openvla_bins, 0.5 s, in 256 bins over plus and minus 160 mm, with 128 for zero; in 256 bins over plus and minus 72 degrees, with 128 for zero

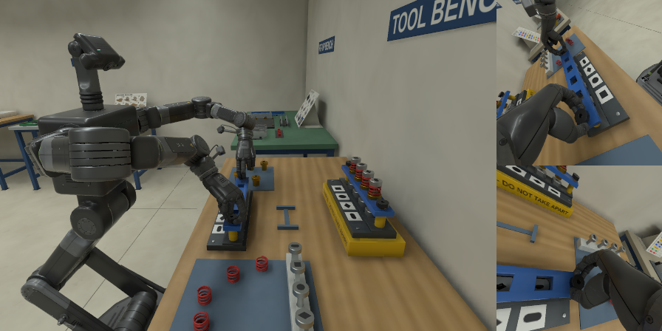R -49 151 798, 4 93 35, 86 15 -50, 23, tips 17 28 124, 24 65 124, 6 67 124, -10 43 56, -22 42 51. L -23 37 1101, 4 94 35, 3 -35 94, 24, tips 15 -28 124, 23 -67 125, 6 -66 125, -10 -43 56, -22 -41 51. Base. Camera 1359, -4 -94 -35

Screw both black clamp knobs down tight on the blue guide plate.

128 128 128 131 205 157 22 128 128 128 128 128 128 128 128 128 128 128 128 128 128 128 129 128 128 131 202 155 23 129 124 126 128 130 127 128 129 127 128 128 128 128 128 128 128 128 128
